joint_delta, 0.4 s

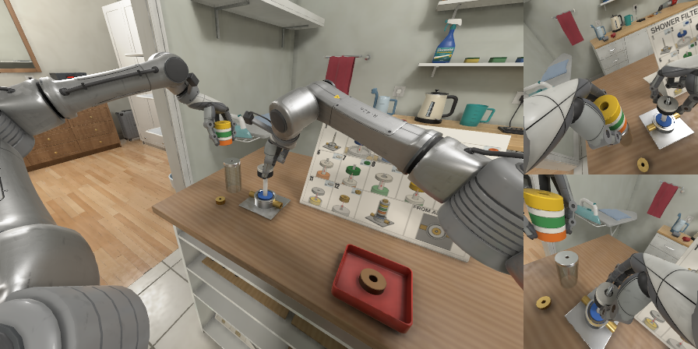R joints 105 1 -57 52 -112 70 -120, 582 360 1009, -10 28 -95, 94 34 0, 40, tips 14 20 134, 25 77 136, 7 76 135, -11 47 60. L joints 121 108 -103 104 112 -62 24, 562 511 1081, 0 -28 -96, -100 0 0, 38, tips 14 -22 134, 26 -76 136, 7 -76 135, -11 -47 60. Torso joints 556. Head 35 28. Camera 129 57 1282, 72 51 -47, 58 -81 0

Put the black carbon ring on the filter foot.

R482497485512490486512485t498514497i499492498m499495499r500500500 L500500500499500500500485t498479495i499511497m500510496r500501500 E499500
